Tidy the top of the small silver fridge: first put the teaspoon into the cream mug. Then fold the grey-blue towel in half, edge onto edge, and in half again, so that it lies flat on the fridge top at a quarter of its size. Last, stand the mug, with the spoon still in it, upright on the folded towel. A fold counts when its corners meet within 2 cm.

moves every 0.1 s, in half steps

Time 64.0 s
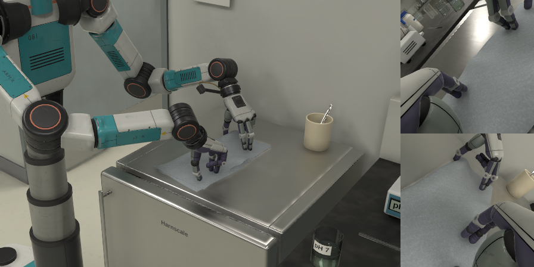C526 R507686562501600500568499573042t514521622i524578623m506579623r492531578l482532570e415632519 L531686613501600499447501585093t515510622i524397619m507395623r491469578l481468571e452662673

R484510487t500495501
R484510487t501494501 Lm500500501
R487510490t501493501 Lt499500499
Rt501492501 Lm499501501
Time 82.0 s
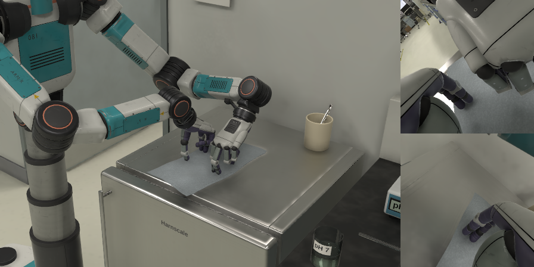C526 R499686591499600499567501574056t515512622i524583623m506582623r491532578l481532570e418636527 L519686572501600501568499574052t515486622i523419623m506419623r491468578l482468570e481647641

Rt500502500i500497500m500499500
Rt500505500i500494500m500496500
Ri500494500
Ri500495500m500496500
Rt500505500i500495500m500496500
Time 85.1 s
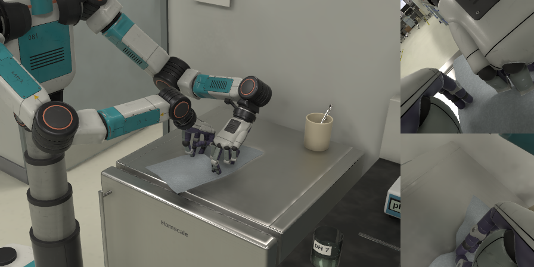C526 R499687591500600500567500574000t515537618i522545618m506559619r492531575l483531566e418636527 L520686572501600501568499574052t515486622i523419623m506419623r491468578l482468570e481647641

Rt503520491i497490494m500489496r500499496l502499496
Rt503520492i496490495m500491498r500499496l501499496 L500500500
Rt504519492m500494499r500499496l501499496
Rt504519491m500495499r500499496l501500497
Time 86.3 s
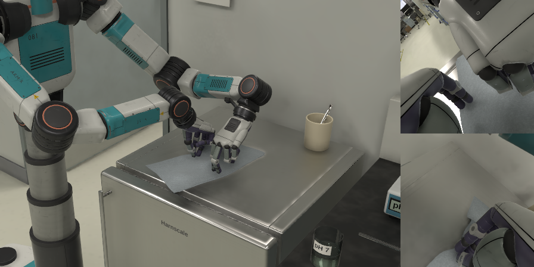C526 R499686591500600500567501574000t515542622i525550620m506551623r491532579l482532570e418636526 L520685572501600500568499574052t515486622i523419623m506419623r491468578l482468570e481646641

R500500500t501505500m500495500
Rt500506500
Rt501506497i498497499m500496498r500500499
Rt502520490i496491496m499489494r500499496l501500498
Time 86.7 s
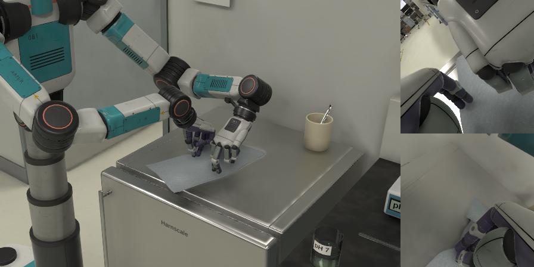C526 R499686591499600500567501574000t515542623i524549620m507550624r491532578l482532570e418635526 L520685572501600501568499574052t515486622i523419623m506419623r491468578l482468570e481646641

Rt504531482i495487494m497483490l502499496
R498498501t505534480i495485493m496482489r500499496 L500496500
R497492499r500499496l502500496 L500490500
R497488499r500499496l502500496 L500488500
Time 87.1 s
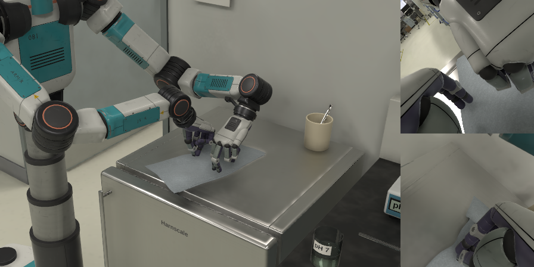C526 R499685591499600500567501574000t515544622i523547619m507549623r491530574l483531564e418635526 L520684572501600501568499574052t515486622i523419623m506419623r491468578l482468570e481646641

Rr500499496l501499496 L500492500
R500498500500502500500r500499496l500499496
Rr500499496l500500497
Rt501500500i501504502m500502500l500501501
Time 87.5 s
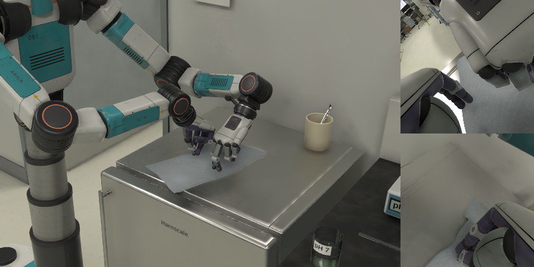C526 R499684591499600500568501574000t515544622i523548619m506549623r491529570l483530560e418635526 L520683572501600501568499574052t515486622i523419623m506419623r491468578l482468570e481646641

R498496501t500499500i501505502m500503500r500501499l500501504 L500494500
R498484501t500490501i502513503m500511501r500501502 L503478501
R497472499t500475501i502521504m501528502r500502504l500501505 L509460507500498500500
R488468492500506500500t500467499i501531502m500531500r500502504l499500503 L519452520500488500500
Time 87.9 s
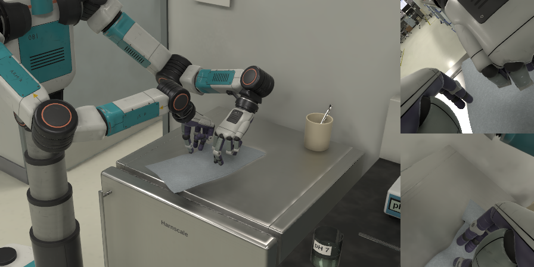C526 R498680591499600500568501573026t515527624i526567623m507570626r492531573l483531564e418634525 L521677573501600501566499575052t515486622i523419623m506419623r491468578l482468570e483645642

R479472485500514500500t500473498m499520498r500501503l499500502 L528456536500476500500
R470480480500520500500t500485498i498516499m499512497r500500502l500500502 L530466546500470500500
R466488479500522500500t500495499r500500503l500501506 L532478552500466500500
R468492479500520500500 L533482554498464501500
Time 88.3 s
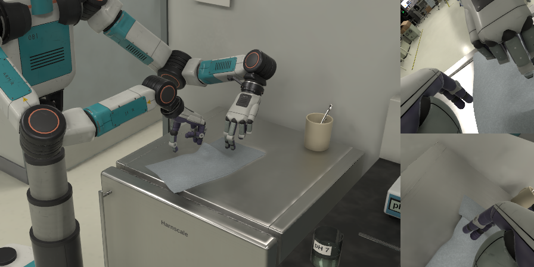C526 R492677586500600500578501562065t515507622i524588623m506587623r492531577l482531569e413635519 L528671583501600501547499588052t515486622i523419623m506419623r491468578l482468570e483644650

R473494481500518500500l500501502 L533482554498466501500
R483494490l500501501 L533482554500466500500
L530482553500464500500
R500500500 L530482553500464500500
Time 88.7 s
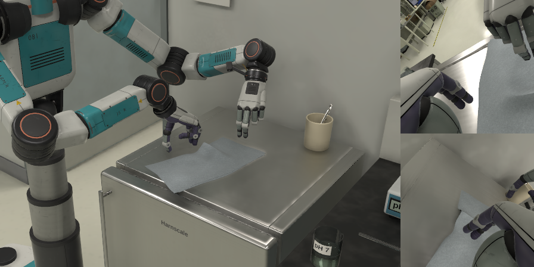C526 R489676584500600500582500557066t515507622i524588623m506588622r492532578l482532570e409636516 L535667595500600500522500598052t515486622i523419623m506419623r491468578l482468570e482644659

L533482554500466500500
L533482554500466500500
L532482552500466500500
L527484545500470500500
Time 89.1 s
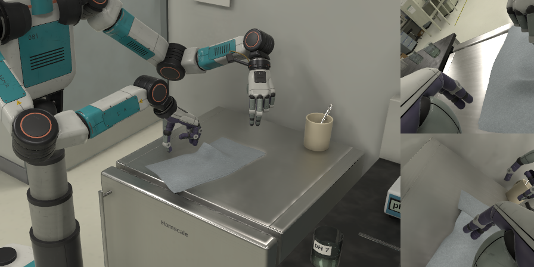C526 R489676584500600500582501557066t515507622i524588623m506588622r492532578l482532570e409636516 L543663606500600500496500600052t515486622i523419623m506419623r491468578l482468570e480643667

L521488537500476500500
L512492519500486500500
L503496507
hold
hold
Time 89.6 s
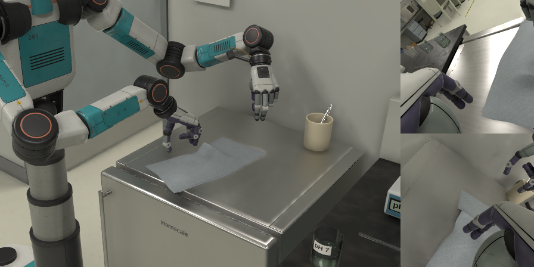C526 R489676584500600500582501557066t515507622i524588623m506588622r492532578l482532570e409636516 L545662610500600500487500599052t515486622i523419623m506419623r491468578l482468570e479643670

R505504502500502500500t500501500i500501500m500498500 L485508500500514500500t500499500i500499500m500502500
R510508504t500505500i500497500m500494500 L471516499500526500500t500496500i500502500m500505500e495508498
R509508505500502500500t500508500i500493500m500491500 L465522499502532499500
Rt500510500i500491500m500490500 L463524500500536500500t500497500m500504500
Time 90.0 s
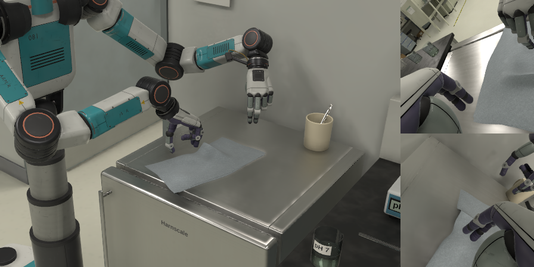C526 R491677585499600500583501556057t515512622i524585623m506582623r492532578l482532570e410637518 L540665610500600500503500600046t515483622i523421623m506423623r491468578l482468570e478644670

R505504502t500508500i500490500m500496500 L460526501500538500500t500498500i500502500
R511508506500502500500t500506500i500496500m500496500 L460524501500538500500i500502500
R514512507i500496500m500497500 L461524501500538500500t500498500i500502500
R513512505500504500500t500497500i500497500m500498500 L460524501501538502500i500502500m500501500
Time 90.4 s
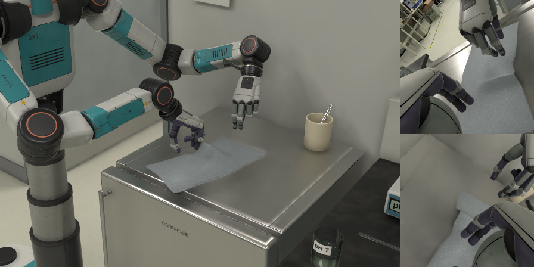C526 R493679586499600500583501556041t515520622i524577623m506575622r492532578l482532570e411637519 L531670610500600500532500595042t515481622i523423623m506425623r491468578l482468570e477645672

R513512505t501507498i499490499m500493499r500499497l501500498 L460524501500536500500t500493499i500505500m500504500r500501497l501500499
R514512507499502498500t500498500i500499500m500499500r499500500l500500501 L461526501500536500500t499500500i500502500m500499500r500501500l500500501e500492515
R514512507499502498500t500501500r499500500 L461534499500536500500t499501500m500498500e502490514
R513512505500502500500r500500501 L465542499500532500500r500500501
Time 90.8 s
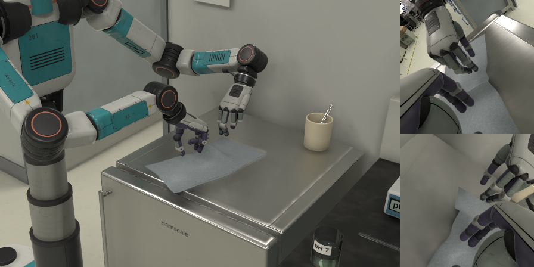C526 R496682587500600500584500554037t515521622i523573623m506573622r491531578l482532570e413638522 L523677610501600500557500582039t515479622i523426623m506425623r492469578l482468570e476644674

R510514504500502500500 L473542498500522500500t500501500
R505516502 L484538498501512502500
R501518502 L493530499500506500500
R500518500 L497522499500502500500
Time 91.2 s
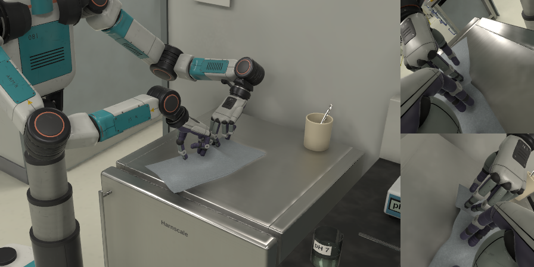C526 R498686588500600500585501553038t515521622i524574623m506574622r491531579l482532571e413639524 L519685610500600500566500575040t515480622i523425623m506425623r492469579l482468571e475646673

R500512500 L498512501
Rm500501501 L500504500
hold
Rt499501501m500502501
R497508497 Lt501500501
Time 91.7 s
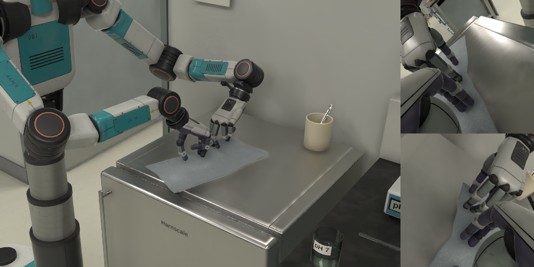C526 R498686588500600500585500553038t515520622i524574623m506573622r491531579l482532571e413639525 L519686610500600500566500575040t514480621i523425623m506425622r492469579l482468571e475646673

R490508491500492500500 L497504499m500500501
R482510483500484500500 L495504498
R478510479501480502500 L492504497t501499501
R475510476501480502500t499497501 L490506496
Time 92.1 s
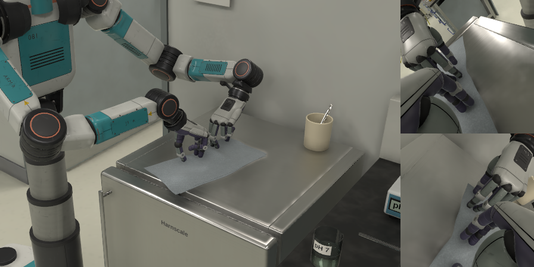C526 R495686586500600500579500561036t515524622i524574623m506576623r491531579l482532571e411638521 L518686609501600500566499575041t514481622i523425623m506425623r492469579l482468571e474647673

R473510476498480501500t499496501 L486506493t502498500
R473510476499482503500t499495501m501497500 L482506492
R471510477499488503500t500494501 L477506490t502497500
R469510476499492503500t500494501m500496500 L473506487501498502500t502498500m500500499
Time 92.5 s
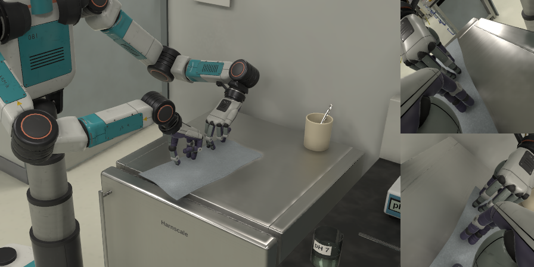C526 R490686582501600500571499570037t515524622i524574623m507577623r491531579l482532571e408637516 L515686608501600500566500575041t514481622i523425623m506425623r492469579l482468571e473648674

R467510477499492503500t500494501m500495500 L470506484
R469510478t500494501m500495499e477496475 L468506485501498502500
R469510478499496503500t500494501 L468504485
R468510479499496503500m499496499 L468504485498498501500t502499500
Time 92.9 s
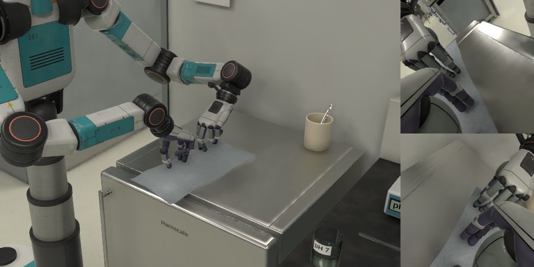C526 R485686578501600500568500573037t514522622i524574623m507574623r491531579l482532571e403636511 L508686605501600501565499576039t515479622i523425623m506425622r492469579l482468571e470650675

R468510479501494502500t501494501 L468504485
R468510479501494502500 L468504485501498502500
R469510478501496502500t501493501m500501500 L470504484501496502500
R468510479501496502500 L470504484
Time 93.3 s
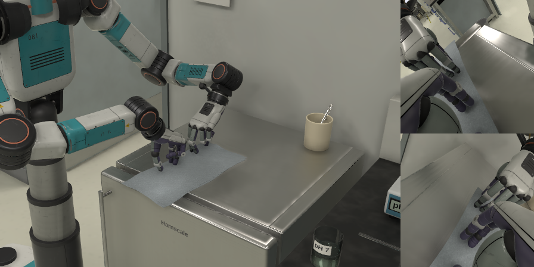C526 R479686574500600500565500576035t514523622i524574623m506572623r491531579l482532571e398636507 L502686601501600501564499577039t515479622i523425623m506425622r492469579l482468571e467652675

R468510479501496502500t501492501m500502500 L468504485t502500500m500500501
R470510480500496500500 L471504486
R481510486t502491502m500502501 L482504492
Rm500502501 Lt501501500
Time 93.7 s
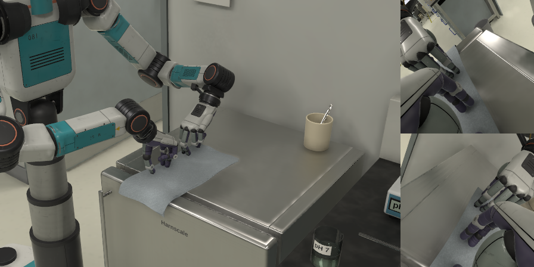C526 R474686570501600500563500577036t515523621i524574623m506573622r491531579l482532571e393635504 L496686599501600500564499577039t516479622i523425623m506426623r492469579l482468571e465653676

Lt500501500m500499500
R495510498499500503500t502490502m501502501
hold
hold
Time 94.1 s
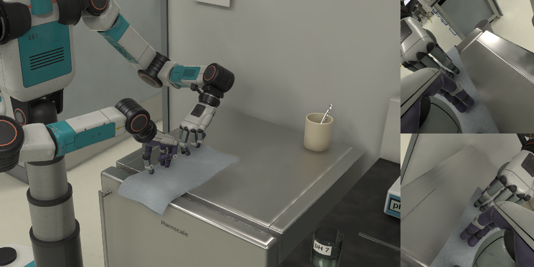C526 R474686570500600499563500577037t515521622i524574623m507573623r491531579l482532571e393635504 L496686599501600500564499577039t516479622i523425623m506425623r492469579l482468571e465653676

Rt501491501m500503500 Lt499501501
R495502498 L500496500
R495484498t501491501 L500478500
R496464491504500498500 L506458504500496500500
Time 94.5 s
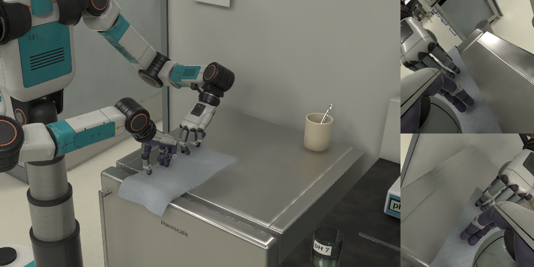C526 R473685570500600499563501577045t516515623i524574623m507576623r491531579l482532571e393635503 L496684599500600500564499577040t515480622i523425623m506425623r492469579l482468571e465653676

R493452477509498494500t500503500m500499500 L516446508500492500500
R489460474510498492500t499507499 L516454508500492500500e511490500
R496480484t499507499 L509476505
R498496496m500499500 L503492501
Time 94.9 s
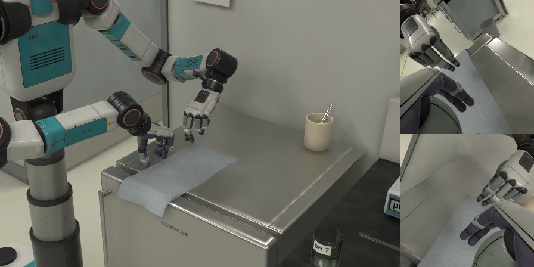C526 R472677566504600504563494578040t515519622i524574623m507575623r491531579l482532571e389632499 L499676600501600500560499580041t515481623i523425623m506425623r492469579l482468571e468651676

hold
hold
R488494464511500491500t500497500i500504500m500503500 L532488515500484500500
R477490432524498484500t500494500i500507500m500507500 L567474531498468501500
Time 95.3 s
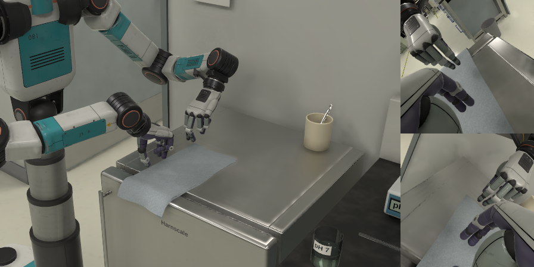C526 R471677564506600508562490578040t515520622i524575623m507575623r491531579l482532571e385632498 L502675601500600501556499583041t515480623i523425623m506425623r492469579l482468571e468650677

R471490417528498480500t500491500i500510500m500510500 L580466537498464501500
R473490418530498477500t500492500 L578468537500466500500
R476494421528498478500 L579470539500464500500
R479498427528498478500 L580470537500464500500
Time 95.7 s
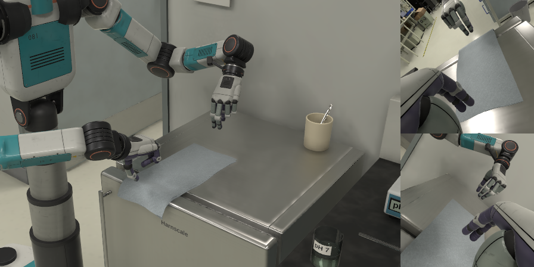C526 R466674547522593528557464574059t515511622i524585623m507584623r491531579l482532571e366633494 L519668609500600500532500595041t515480623i523425623m506425623r492469579l482468571e472645679

R480504435528498478500 L577470536502464499500
R483512442528498478500 L574470534502466499500e519482499
R487518451528498480500 L562474531499472498500
R488522460528500480500 L546482522499480498500
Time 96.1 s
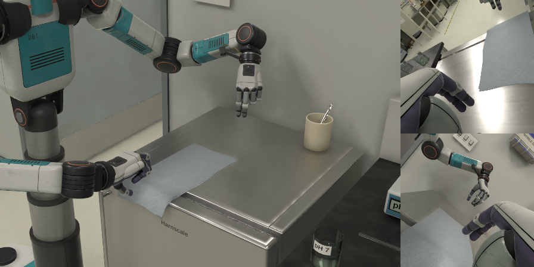C526 R463676534536580548549441564060t515510622i524585623m507585623r491531579l482532571e357641499 L535662617499600500508500600041t515480623i523425623m506425623r492469579l482468571e476641679

R489524463528500478500e499536530 L524490512
R490526465528500478500e512534530 L506496504500496500500
R493528466528500478500
R493528468527500481500
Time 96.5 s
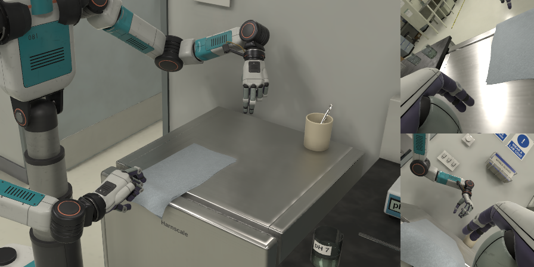C526 R461681527548561563537421549060t515510622i524585623m507585623r491531579l482532571e359649506 L538660618499600500502500600041t515480623i523425623m506425623r492469579l482468571e477640679

R494524470525500481500e540536540
R494520474522500485500e542532539
R495514489511500491500e527516524
Re511504506
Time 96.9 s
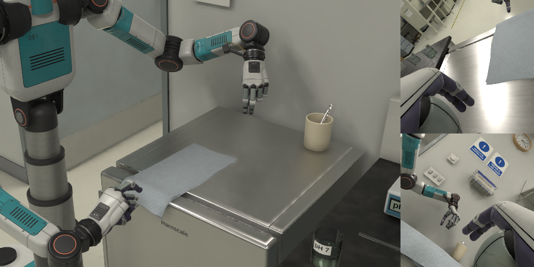C526 R460685522554545571527411536060t515510622i524585623m507585623r491531579l482532571e367654513 L538660618500600500502500600041t515480623i523425623m506425623r492469579l482468571e477640679

hold
hold
R505514513505502496500t500498500i500502500m500502500
R508530525511504491500t500495500i500506500m500506500e526528541
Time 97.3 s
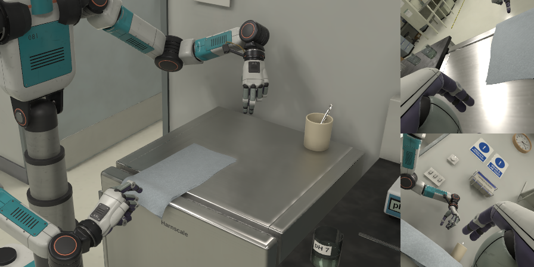C526 R461686523555544571526410535061t515510622i524585623m507585623r491531579l482532571e368655514 L538660618500600500502500600041t515480623i523425623m506425623r492469579l482468571e477640679

R510538535515506490500t500492500i500507499m500508500
R512536536513506490500t500494500
R516524534510504492500
R520512533505502496500
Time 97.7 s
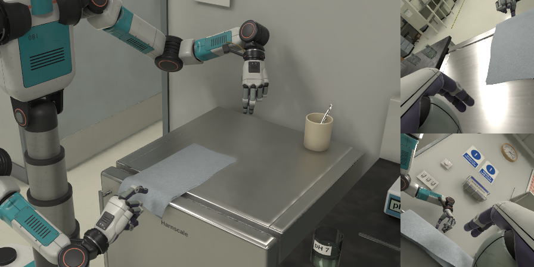C526 R464693530561532573521405525075t515502622i524592622m507593623r491531579l482532571e375660523 L538660618500600500503500600041t515480623i523425623m506425623r492469579l482468571e477640679

R521502530
R520498528
R518496529
R517496526
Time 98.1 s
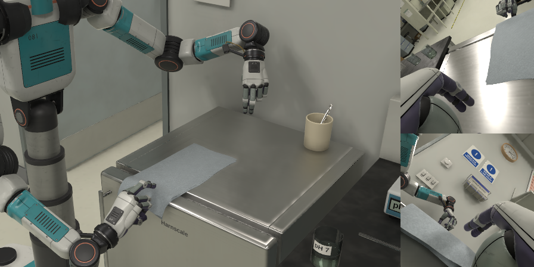C526 R468693537561531573520405524075t515502622i524592622m507593623r491531579l482532571e377662527 L538660618500600500503500600041t515480623i523425623m506425623r492469579l482468571e477640679

R510498515
hold
hold
hold
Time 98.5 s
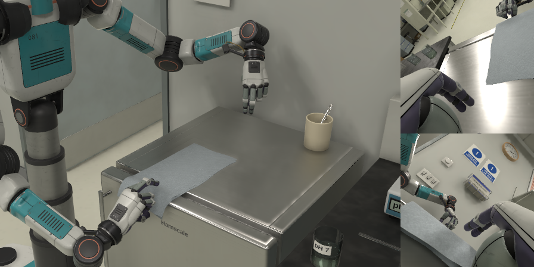C526 R470692539561532573520405524075t515502622i524592622m507593623r491531579l482532571e377662528 L538661618500600500503500600041t515480623i523425623m506425623r492469579l482468571e477640679

R502496506
R506494509
R505490507
R502486504
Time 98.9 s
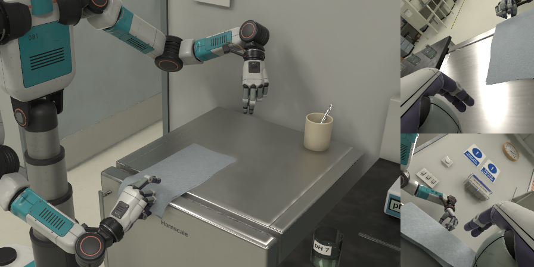C526 R471691540561532573520405524076t515502622i524592622m507593623r491531579l482532571e377663528 L538661618499600500503500600041t515480623i523425623m506425623r492469579l482468571e477640679

R500484500
R497484499
R497484497e485498491
R493484494e487496488
